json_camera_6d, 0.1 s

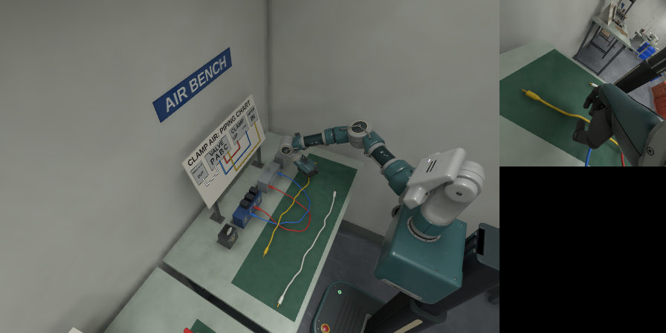R 298 34 1326, 13 58 80, 89 30 -36, 13, tips 17 27 106, 17 67 108, 6 43 74, -10 40 66, -21 39 59. Base. Camera 1081, -7 -67 -74
{"arm": {"position": [0.298, 0.034, 1.326], "rotation": [0.447, -0.758, 0.475, 0.885, 0.298, -0.357], "gripper": 0.013, "thumb": [0.017, 0.027, 0.106], "index": [0.017, 0.067, 0.108], "middle": [0.006, 0.043, 0.074], "ring": [-0.010, 0.040, 0.066], "little": [-0.021, 0.039, 0.059]}, "base": [0.000, 0.000, 0.000]}

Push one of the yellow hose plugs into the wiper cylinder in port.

{"arm": {"position": [0.329, -0.001, 1.367], "rotation": [0.447, -0.768, 0.458, 0.885, 0.304, -0.354], "gripper": 0.014, "thumb": [0.017, 0.027, 0.106], "index": [0.017, 0.067, 0.107], "middle": [0.006, 0.044, 0.074], "ring": [-0.010, 0.040, 0.065], "little": [-0.021, 0.040, 0.058]}, "base": [0.000, 0.000, 0.000]}
